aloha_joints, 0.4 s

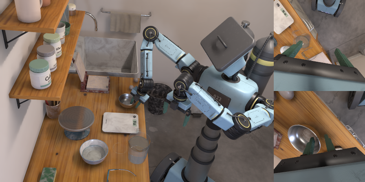R joints -13 116 -30 137 58 -54 52, 232 -466 38, 6 -30 -95, -16 94 -30, 34. L joints 100 -2 -66 73 93 -115 78, 418 -58 331, 0 0 -100, 0 100 0, 110. Torso joints 305. Camera 1329 420 1241, -62 -49 -61, -68 72 10
[1.744, -0.040, -1.155, 1.276, 1.628, -2.010, 1.367, 1.00, -0.226, 2.024, -0.524, 2.400, 1.005, -0.950, 0.902, 0.31, 0.305]

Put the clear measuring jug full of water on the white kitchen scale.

[1.745, -0.041, -1.155, 1.276, 1.628, -2.010, 1.368, 1.00, -0.137, 2.154, -0.414, 2.446, 1.248, -0.933, 0.769, 0.36, 0.305]
